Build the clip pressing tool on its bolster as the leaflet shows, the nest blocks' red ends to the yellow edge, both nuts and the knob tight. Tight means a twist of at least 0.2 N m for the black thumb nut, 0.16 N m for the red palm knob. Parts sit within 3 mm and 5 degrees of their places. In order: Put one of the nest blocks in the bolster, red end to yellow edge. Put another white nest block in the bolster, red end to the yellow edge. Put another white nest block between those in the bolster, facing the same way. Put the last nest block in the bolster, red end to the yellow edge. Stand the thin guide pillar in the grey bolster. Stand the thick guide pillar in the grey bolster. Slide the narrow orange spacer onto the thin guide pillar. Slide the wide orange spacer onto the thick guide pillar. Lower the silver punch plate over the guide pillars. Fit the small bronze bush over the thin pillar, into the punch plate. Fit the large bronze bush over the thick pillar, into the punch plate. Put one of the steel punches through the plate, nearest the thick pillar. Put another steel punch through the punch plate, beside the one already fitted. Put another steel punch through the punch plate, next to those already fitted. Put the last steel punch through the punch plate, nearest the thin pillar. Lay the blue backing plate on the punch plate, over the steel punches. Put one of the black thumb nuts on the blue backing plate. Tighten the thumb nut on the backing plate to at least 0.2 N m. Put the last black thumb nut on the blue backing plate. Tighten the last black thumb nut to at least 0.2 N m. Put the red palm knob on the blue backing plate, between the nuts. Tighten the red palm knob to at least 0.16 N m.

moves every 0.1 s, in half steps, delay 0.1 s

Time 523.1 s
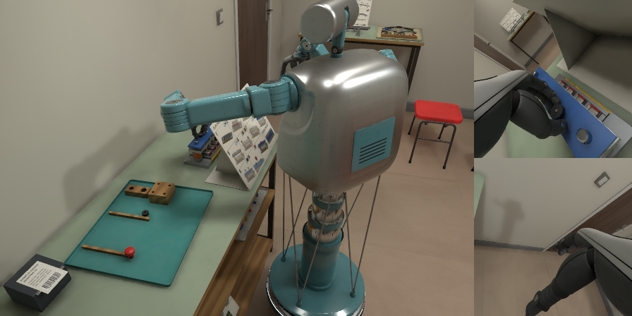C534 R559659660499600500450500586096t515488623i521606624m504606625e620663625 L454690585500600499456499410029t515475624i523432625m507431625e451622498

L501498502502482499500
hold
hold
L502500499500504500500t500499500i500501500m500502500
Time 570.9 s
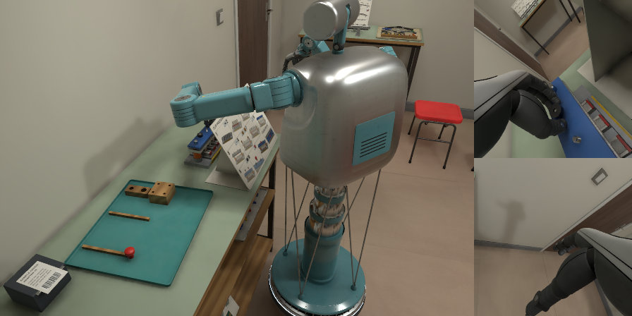C534 R562659669499600500450500586096t515488623i521606624m504606625e623663634 L464690610499600499471498404027t515474624i524432625m507432625e455628519

L503498500504468499500
hold
hold
hold
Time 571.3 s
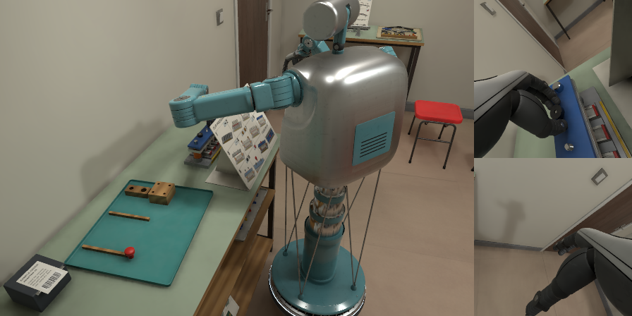C534 R562659669499600500450500586096t515488623i521606624m504606625e623663635 L464690610500600500492500400029t515475625i524432625m507432625e455627515

L500500500500504500500t500494500i500503501m500504501
L500500500500508500500
L500500500500512500500i500504500m500505500
L500500500500518500500t501496499i500502499m500501499
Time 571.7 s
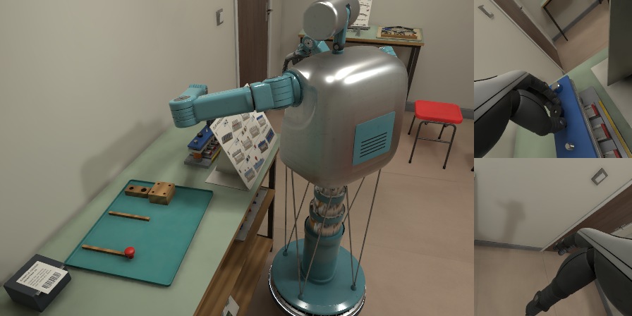C534 R562659669499600500450499586096t515488623i521606624m504606625e623663635 L464690610500600500488500401022t515471625i524434626m507435626e455627515

L498502501497540500500t501490497i500504498m500504498
L500500500497562500500t501484495i499506498m500506497
L501500502500578500500t500484495i499507498m499507497
L501500502500592500500t501481493i499509497m499509496
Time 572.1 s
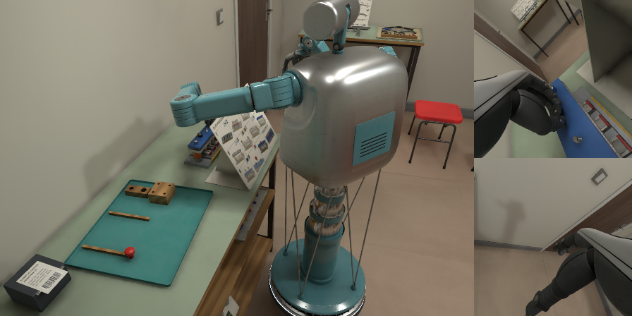C534 R562659669499600500450499586096t515488623i521606624m504606625e623663635 L464690610500600499455499411018t516469624i524435625m507436625e455628519

L501500502500600500500
L501498502502604499500t501480493i499510497m500509497
L503498500500606500500t501479493m500509497
L503498500500606500500
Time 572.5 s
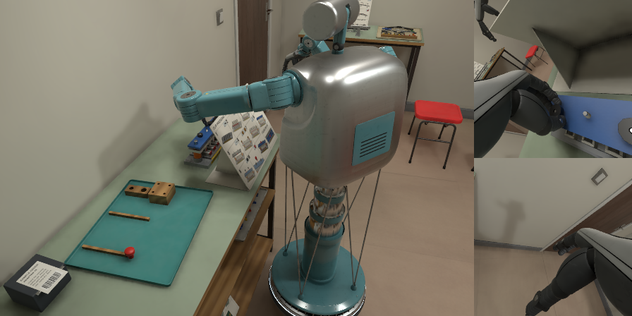C534 R562659669499600500450499586096t515488623i521606624m504606625e623663635 L464690610500600501404501473017t516468624i524437624m506437624e460632540

L503498500500604503500t500480493i498509498e545484611
L502500499500604503500t500482494i498508498m500508497
L500500500500588503500t500484494i498507498m500507497
L500498500497550502500t499485495i499506498m500506498
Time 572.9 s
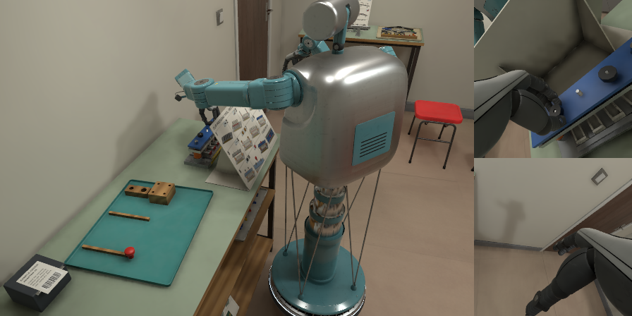C534 R562659669499600500450499586096t515488623i521606624m504606625e623663635 L464690610501600501407500537017t516468624i524436625m506437625e467630557

Lt499487496
L499500498m500505498
hold
Lt500492498i499503499m500503499
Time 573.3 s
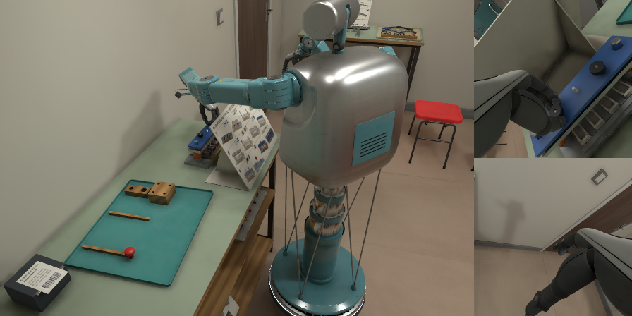C534 R562659669499600500450499586096t515488623i521606624m504606625e623663635 L464690610500600500413500550017t515469624i524437625m506436625e471629563

L499500498500494500500t500498500i500501500m500501500
L499500498500476500500t500501500i500499500m500499500
L499500498500440500500t500501500i500498500m500498500
L500502500500408500500t501501499i500497500m500497500e449510411
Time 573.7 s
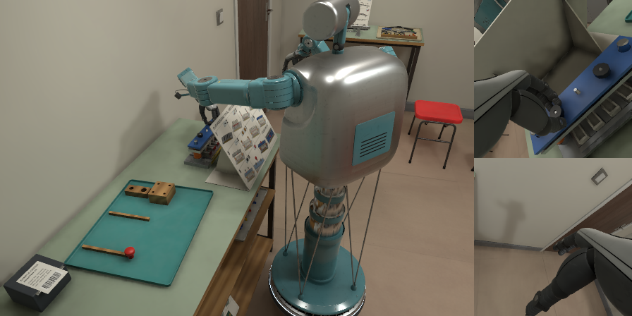C534 R562660669499600500450500586096t515488623i521606624m504606625e623663635 L464690610500600500407500538021t514471625i524436625m506435625e470630561

L499500498500394500500t501501499i500497500m500497500
L502500499500392500500
L500498500502392499500t500502500e463498386
L500498500502394499500t500502500m500499500
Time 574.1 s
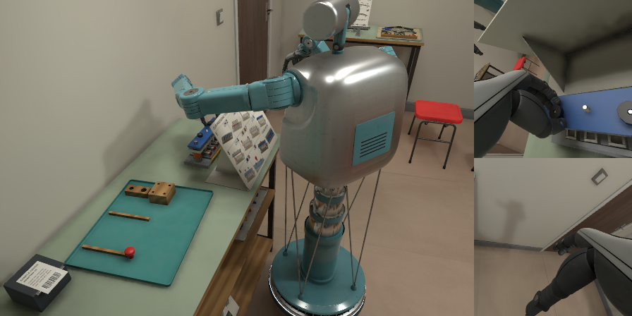C534 R562659669499600500449500586096t515488623i521606624m504606625e623663634 L464690610499600499407499463025t515473624i524432625m506432625e460632541

L502498499502398499500i500499500
L502500499502402499500
L500500500503412500500m501499500
L500500500503420500500t500501500
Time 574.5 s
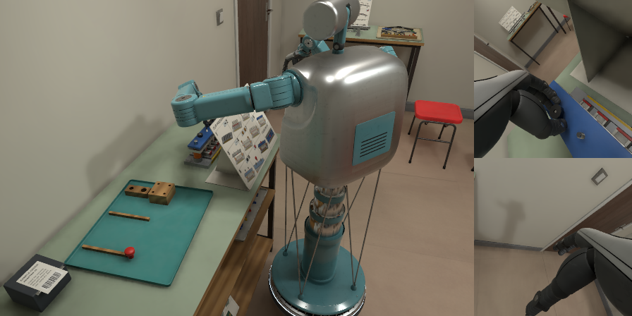C534 R562660669499600500450500586096t515488623i521606624m504606625e623663634 L464690610499600498456498410028t515474624i524432625m506432625e455629521

L501500502503436498500t500501501
L501498502503464498500
hold
hold
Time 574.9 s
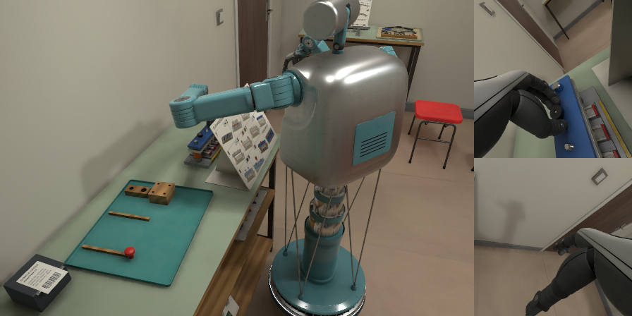C534 R562659669499600500450500586096t515488623i521606624m504606625e623663634 L464690610500600500492500400029t515475624i524431625m507431625e455628515

hold
L500500500500504500500t500495500i500503500m500504500
L498502501500508500500t500494500i500504500m500505500
L500500503500512500500m500505500
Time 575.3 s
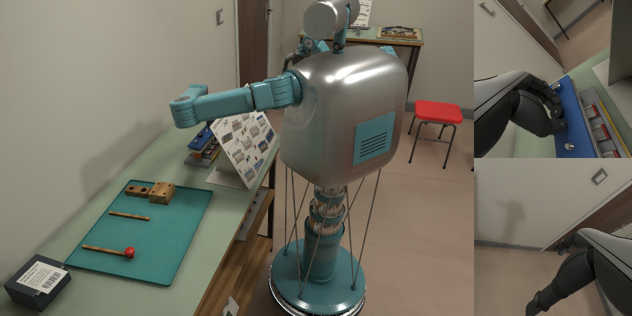C534 R562659669499600500450499586096t515488623i521606624m504606625e623663634 L464690610500600500490500401025t515473625i524433625m507433625e455628515

L500500500500518500500t500499500i500499500m499500500
L500500500498540501500t501489496i499503499m499504498
L500502500498562501500t502478492i498509497m499509496
L501500502500578500500t502482494i499508498m500508497
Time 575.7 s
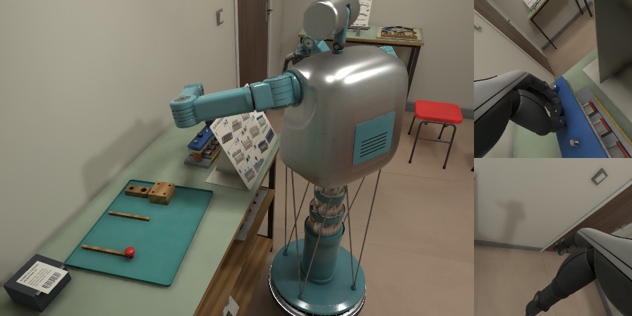C534 R562659669499600500450499586096t515488623i521606624m504606625e623663634 L464690610499600499462499408018t516468624i523435625m506436624e455628519

L501500502502592499500t501480492i499510497m500509496
L501500502499600498500t501476491i499512497m500511496
L501498502499604498500m500511495
L504498502500606500500
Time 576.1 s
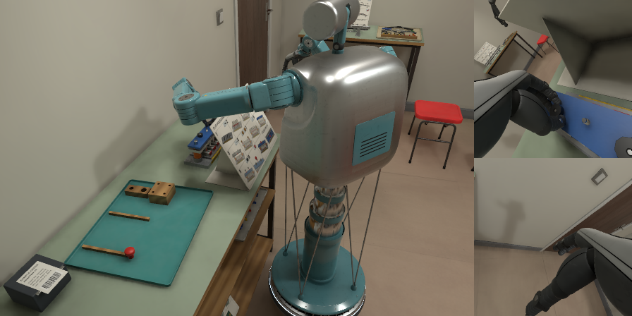C534 R562659669499600500450499586096t515488623i521606624m504606625e623663634 L464690610500600500416500446016t516468624i524436625m506437624e457632529

L503500500500606500500t501479492i498509497m500509496e537490614
L503500500498604501500t501481493i498508497m500508497
L503498500498604504500t501483495i498507498m500507498
L502498499497588502500t500484495i498506498m500506498
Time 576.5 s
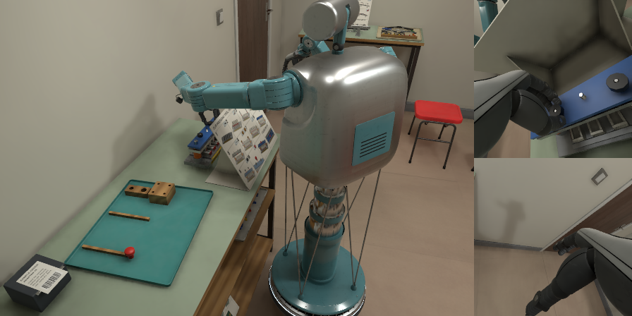C534 R562660669499600500450499586096t515488623i521606624m504606625e623663635 L464690610500600501404500529017t516468624i524436625m506437624e467630557

L502498499498550501500t500485495i499506498
Lt500486495
Lt500487496m500505498
Lt500486495
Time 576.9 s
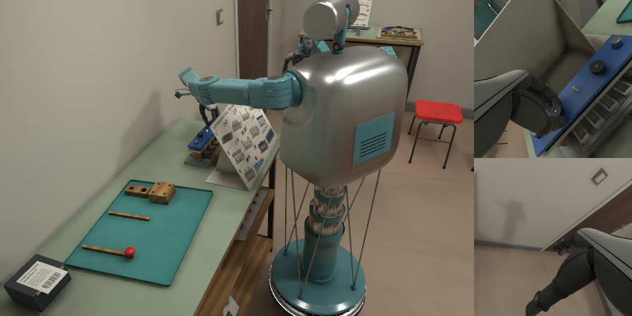C534 R562659669499600500450499586096t515488623i521606624m504606625e623663635 L464690610501600501413500549017t515469624i524436625m506437625e471630563

Lt500491497i499503499m500504498
L500498497498496501500t500498500i500501500m500501500
L500500497498476501500t500501500i500499500m500499500
L500500500500438500500t500501500i500498500m500498500
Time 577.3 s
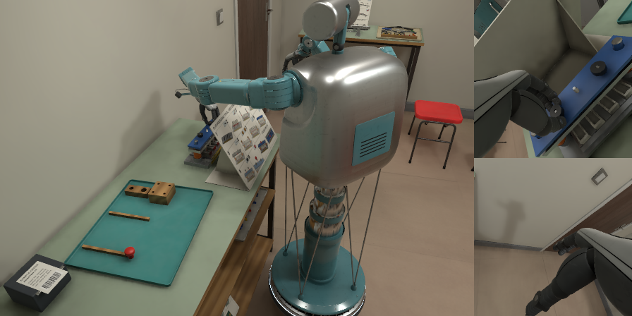C534 R562660669499600500450500586096t515488623i521606624m504606625e623663635 L464690610500600500412500547020t515470624i524436625m506436625e471630563

L500500500500408500500t501501500i500497500m500497500e448508414
L499500498500396500500t501501500i500497500m500497500
L500500497502392499500i500499500
L499498498502392499500i500501500
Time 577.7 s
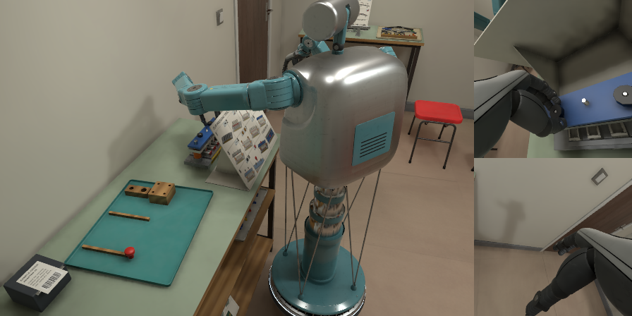C534 R562660669499600500449500586096t515488623i521606624m504606625e623663635 L464690610499600499404499473025t515472624i524432625m506433625e460632541

L499498498502392499500e472490392
L500498500502394499500t500502500
L500498500502400499500i500499500m500499500
L500500500502410499500
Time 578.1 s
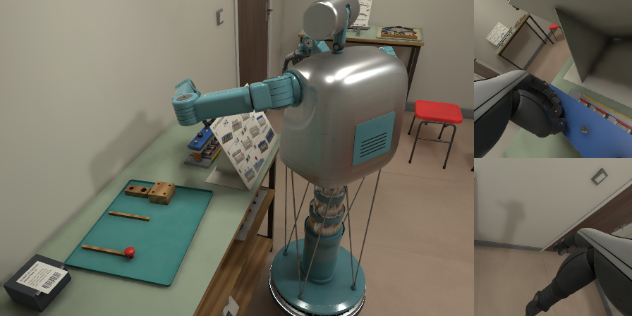C534 R562659669499600500449499586096t515488623i521606624m504606625e623663635 L464690610499600498442498418025t515473624i524433625m506433625e456630525

L501500502504420499500
L501500502504438499500t500501500
L501498502502468499500i500499500
hold
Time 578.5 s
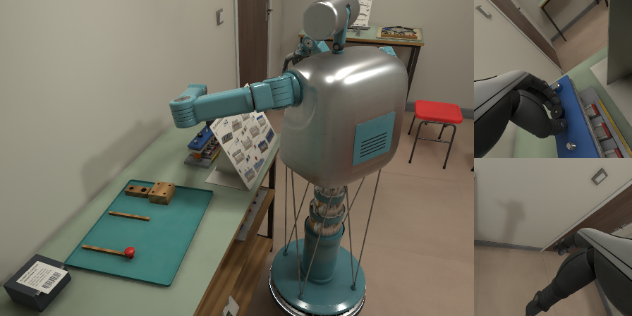C534 R562659669499600500450500586096t515488623i521606624m504606625e623663635 L464690610500600500490500401028t515475624i524432625m506432625e455628516

hold
hold
hold
L500502500500504500500t500498500m501501500
L500502500500508500500t500495500i500503500m501504500
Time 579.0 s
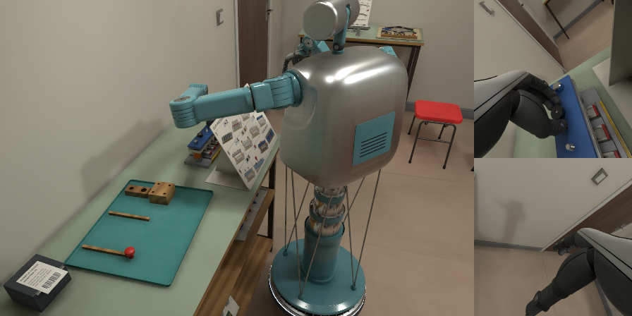C534 R562659669499600500450499586096t515488623i521606624m504606625e623663635 L464689610500600500491500400028t515475624i524432625m506432625e455628516

L500500500500510500500
L500500500500516500500t500496500m500504500
L500500500500540500500t500501500i500503501
L500500500500566500500t500499500i500498501m500499501
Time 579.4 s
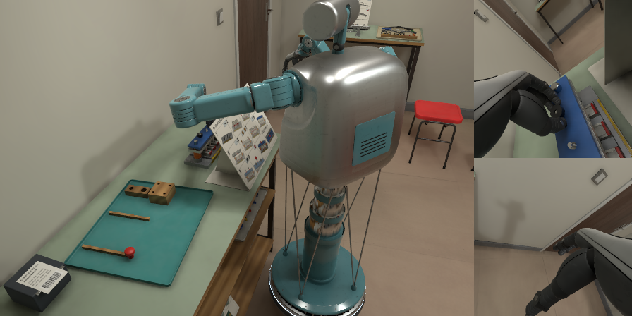C534 R562659669499600500450499586096t515488623i521606624m504606625e623663635 L464690610500600499480499402021t515471624i524434625m507436625e455628516

L500500500500582500500t501488497i499503499m499504499
L500500500500594500500t502475492i498510497m499510496
L501500502500602500500t502472489i498513496m499513494
L503500500500604500500t501477491
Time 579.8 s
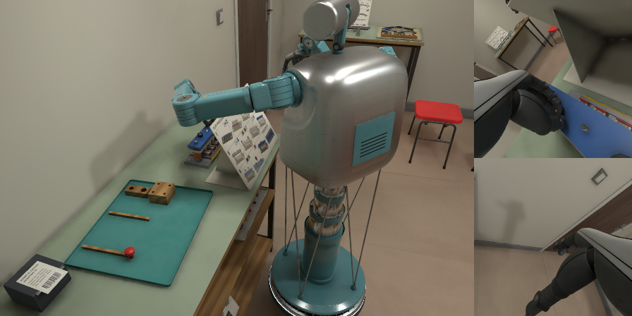C534 R562659669499600500450499586096t515488623i521606624m504606625e623663635 L463690610500600500426500433018t516468624i523434625m506437625e456631525

L503500500500604500500t501478492m500511495
L502500499498606501500t500481493i499511496m500510496e540490614
L502500499498606501500t500482494i499510497m500509497
L500500497500604503500t500484495i499508498m500508497
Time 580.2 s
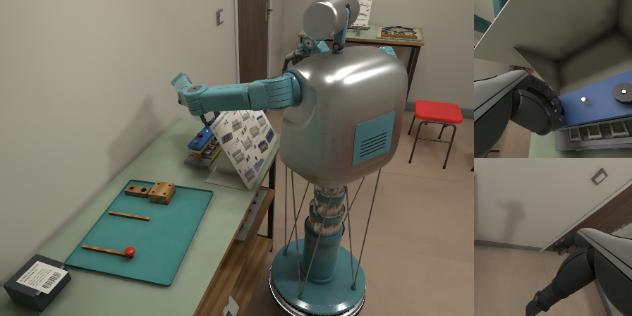C534 R562659669499600500450499586096t515488623i521606624m504606625e623663635 L464690610500600501400500503017t516468624i524435625m506437625e462632547

L500498497500584503500t500485495i499507498m500507497
L499498498497546502500t500486496m501506498
Lt500488497i499506499
Li499505499m500505498
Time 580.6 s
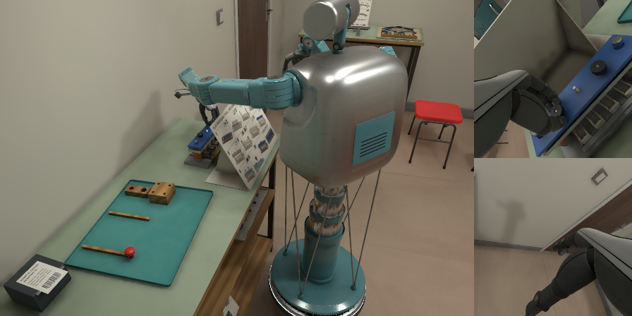C534 R562660669499600500450500586096t515488623i521606624m504606625e623663634 L464690610501600501413501550018t515469624i524435625m506437625e471630563

Lt499489497
Lt499491497i499503499m500504498
L499500498500498503500t500496499i500502499m500502499
L499500498500494503500t501500500i501500500m501500500
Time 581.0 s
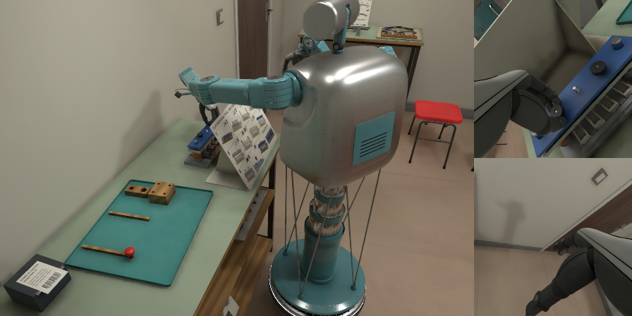C534 R562660669499600500450500586096t515488623i521606624m504606625e623663634 L464690610500600500413500550019t515470624i524435625m506437625e472630564

L499500498500466500500t501501500i500499500m500499500
L500502497500426500500t500501500i500498500m500498500e455506431
L500502497500402500500t500502500i500497500m500498500
L499500498500394500500t500503500i500496500m500497500
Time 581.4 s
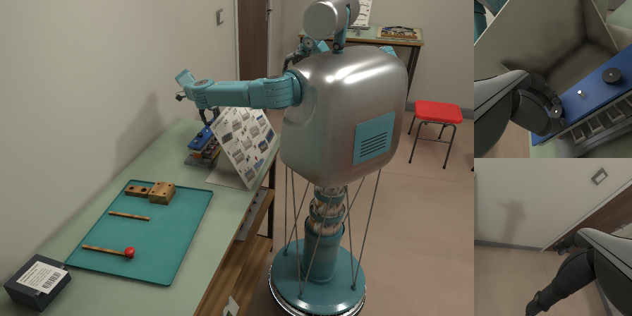C534 R562659669499600500449500586096t515488623i521606624m504606625e623663634 L464690610499600500401499516023t515472625i524434625m506435625e467631557

L500498500502392499500i500498500m500497500
L501498502502392499500e465498385
L500498500502392499500
L500500500502394499500
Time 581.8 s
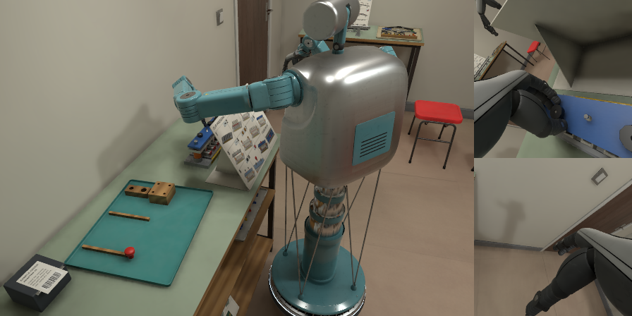C534 R562660669499600500450500586096t515488623i521606624m504606625e623663634 L464690610499600499419498441029t515475625i524431625m506432625e458632533

L500500500503402498500
L500498500504414499500
L502498499503422500500
L501498502502446499500
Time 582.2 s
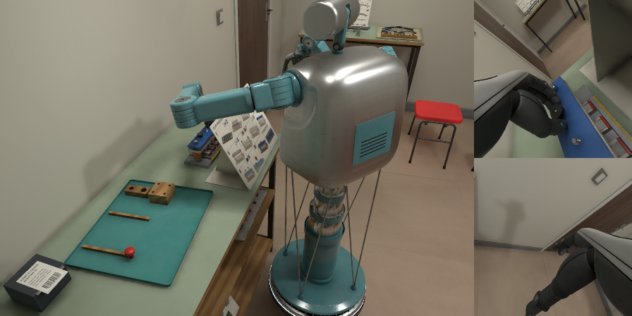C534 R562659669499600500449499586096t515488623i521606624m504606625e623663634 L464690610499600499475499403029t515475625i524431625m506432625e455629518

L501498502502476499500
L500500500
hold
Lt500497500i500501500m500501500
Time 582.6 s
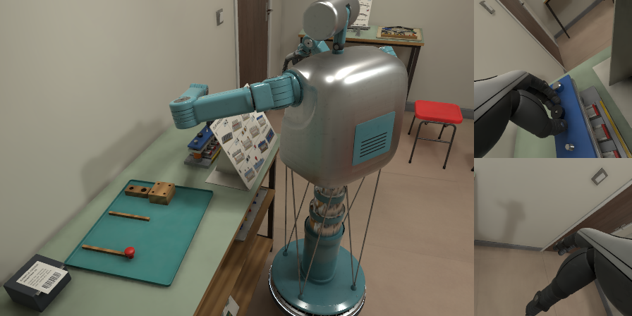C534 R562659669499600500450500586096t515488623i521606624m504606625e623663634 L464690610500600500492500400029t515475625i524431625m506432625e455628516

L500500500502504499500t500494500i500505500m500505500
L501500502502508499500
L501500502500510500500t500499500i499505500m500504500
L501498502500512500500t501495498i499500499m500501499
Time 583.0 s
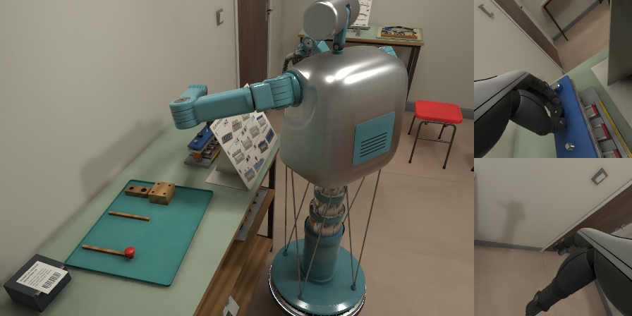C534 R562659669499600500450499586096t515488623i521606624m504606625e623663634 L464690610500600500488500401021t515472625i524435625m506436625e455628515

L500500500498532501500t501488496i499502499m500503498
L500500500498560501500t502483495i499505498m500505497
L500500500500578500500t501480494i499509498m499508497
L501500502502590499500t502475490i498512496m499511495
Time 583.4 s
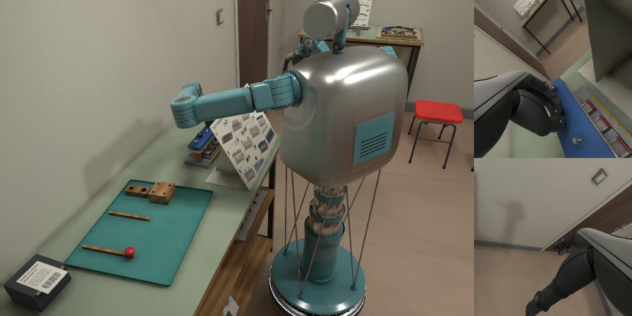C534 R562659669499600500450499586096t515488623i521606624m504606625e623663634 L464690610499600499458499409018t516469624i523435625m506436624e455629518

L501498502500600500500t501476491
L502498503500604500500i499512496m500510496
L502500503500606500500t500477492e528500611
L501500502498606501500t500478492i499511497m500509497
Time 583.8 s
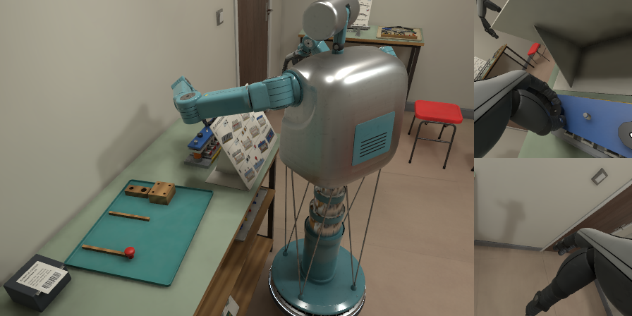C534 R562659669499600500450499586096t515488623i521606624m504606625e623663635 L464690610500600501408500460017t516468624i524436625m506437624e458633533

L503498500498604501500t499480493i498509497m500508497
L503500500498604501500t499482494i498508498m500507497
L503500500498596501500t499485495i499507498m500506498
L504498499497558502500t499486495m500505498
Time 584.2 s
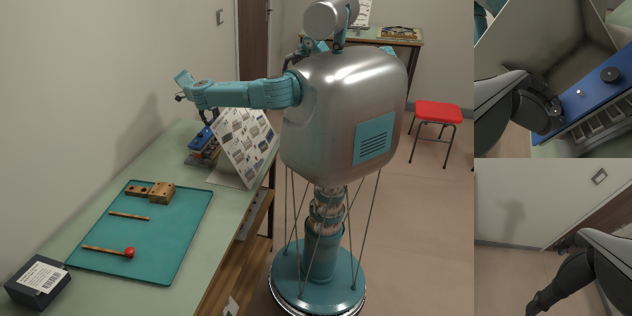C534 R562660669499600500450500586096t515488623i521606624m504606625e623663634 L464690610501600501406500534017t516469624i524436625m506437624e467631556

Lt498487496i499506498
hold
L499500498498502501500t498486496
Lt499485495i499507498
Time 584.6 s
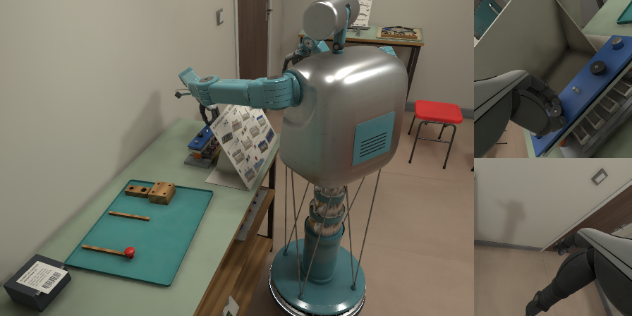C534 R562659669499600500450500586096t515488623i521606624m504606625e623663634 L464690610501600500413500549018t515469624i524436625m506437625e471630563

hold
Lt500489497i499505499m500504499
L500500500501496502500t500497500i500501500m500501500
L500500500501482502500t500501500i500499500m500499500
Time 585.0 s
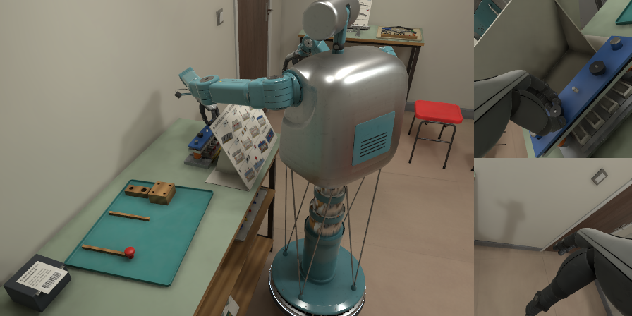C534 R562659669499600500450500586096t515488623i521606624m504606625e623663634 L464690610500600500413500550018t515469624i524436625m506436625e472630563

L502500499500446500500t500501500i500499500m500499500e466504456
L500500500500412500500t500501500i500498500m500498500
L499500498500396500500t500501500i500497500m500497500
L499500496499392498500t501501500i500498500e452508385
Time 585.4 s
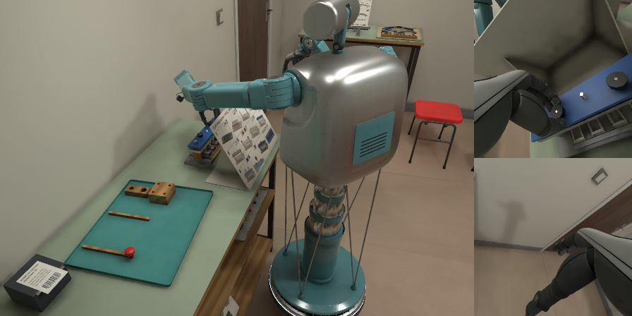C534 R562660669499600500450500586096t515488623i521606624m504606625e623663634 L464690610499600500400499506023t514472625i524434625m506435625e465631554

L500498497500392497500i499500500
L499500498502394499500i500501500
L498500501503396500500t500501500
L500500500502398499500t500502500i500499500m500499500e486480419
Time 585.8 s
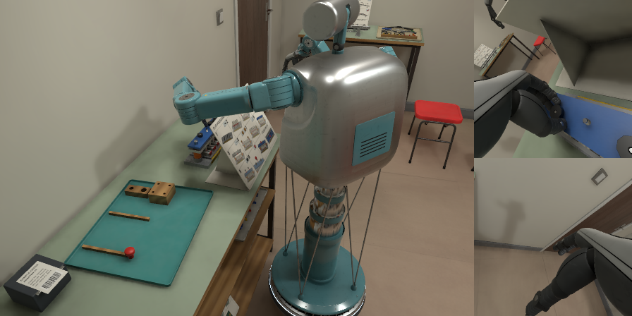C534 R562659669499600500449500586096t515488623i521606624m504606625e623663635 L464690610499600499425498434025t515473624i524434625m506433625e457632530

L500500500502408499500i500498500
L500498500503418500500m501499500
L500500500503432500500
L500498500503460498500
